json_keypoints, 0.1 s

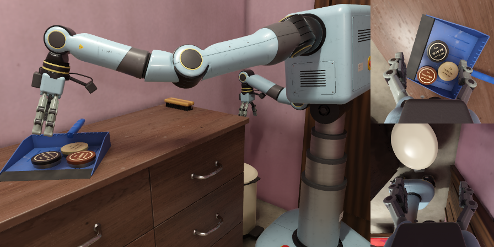R 500 -241 655, -9 0 -100, 0 -100 0, 104. L 420 854 913, 16 29 -95, 88 -47 1, 104. Camera -375 1134 1150, 67 -68 -30, -72 -70 -4
{"right": {"points": [510.7, -240.7, 774.2, 500.5, -178.8, 654.6, 500.5, -302.8, 654.7]}, "left": {"points": [401.2, 819.7, 1026.0, 474.7, 825.3, 912.9, 365.4, 882.9, 912.2]}}

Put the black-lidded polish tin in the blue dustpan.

{"right": {"points": [510.9, -240.9, 774.1, 500.6, -178.9, 654.6, 500.6, -302.9, 654.6]}, "left": {"points": [385.9, 827.7, 1036.7, 454.4, 825.1, 920.4, 345.1, 882.6, 920.4]}}
